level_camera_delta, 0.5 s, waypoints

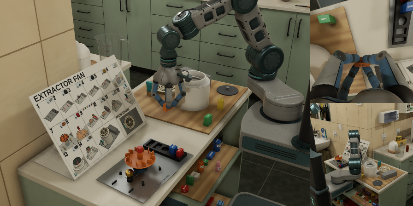R 41 691 1280, 0 100 1, -100 0 -3, 18, tips 0 -19 156, 17 0 155, 0 18 155, -21 0 156. Base. Camera 797, -1 47 88, 100 1 0

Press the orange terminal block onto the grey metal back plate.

R454514407499488500485t499514493i487497493m497483491r522497487 B500500500
